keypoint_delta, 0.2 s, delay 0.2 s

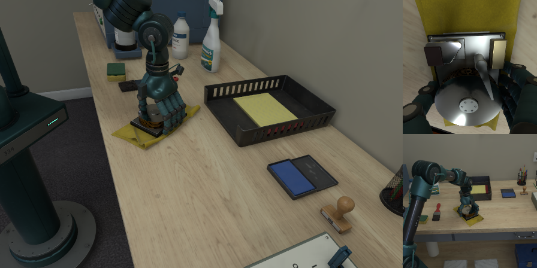R -88 461 647, 0 100 0, 83 0 -55, 96, tips 0 -60 145, 35 54 147, 12 54 147, -12 55 147, -35 55 146. Camera 483, 5 62 78, 100 -9 0

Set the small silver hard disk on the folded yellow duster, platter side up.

R500498500492501505509501495t500491503i500510502m500510502r500510502l500512502
